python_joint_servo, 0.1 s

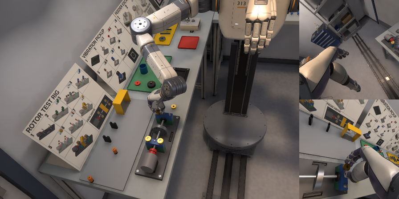R joints 87 44 -102 88 74 -109 157, 535 -349 100, 0 0 -100, -40 -92 0, 18, tips 15 29 124, 25 64 126, 5 61 125, -10 43 56, -22 42 51. L joints 107 12 -59 91 69 -115 70, 508 -7 487, 0 0 -100, -100 0 0, 96, tips 15 12 123, 21 -106 124, 4 -106 125, -13 -107 122, -28 -104 102. Torso joints 746. Base. Camera 1190 -36 948, -61 -32 -73, -30 94 -16
right.servo_j([1.515, 0.772, -1.788, 1.535, 1.291, -1.908, 2.740])
right.gripper.move(0.018)
right.move_thumb(0.015, 0.029, 0.124)
right.move_index(0.025, 0.064, 0.126)
right.move_middle(0.005, 0.061, 0.125)
right.move_ring(-0.010, 0.043, 0.056)
right.move_little(-0.022, 0.042, 0.051)
left.servo_j([1.874, 0.201, -1.037, 1.596, 1.210, -2.015, 1.221])
left.gripper.move(0.096)
left.move_thumb(0.015, 0.012, 0.123)
left.move_index(0.021, -0.106, 0.124)
left.move_middle(0.004, -0.106, 0.125)
left.move_ring(-0.013, -0.107, 0.122)
left.move_little(-0.028, -0.104, 0.102)
torso.move(0.746)
base.move(0.000, 0.000, 0.000)

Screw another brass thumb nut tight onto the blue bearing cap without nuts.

right.servo_j([1.549, 0.827, -1.819, 1.667, 1.171, -1.845, 2.545])
right.gripper.move(0.031)
right.move_thumb(0.015, 0.022, 0.124)
right.move_index(0.024, 0.071, 0.126)
right.move_middle(0.005, 0.071, 0.125)
right.move_ring(-0.010, 0.042, 0.058)
right.move_little(-0.022, 0.041, 0.052)
left.servo_j([1.874, 0.200, -1.037, 1.597, 1.210, -2.016, 1.222])
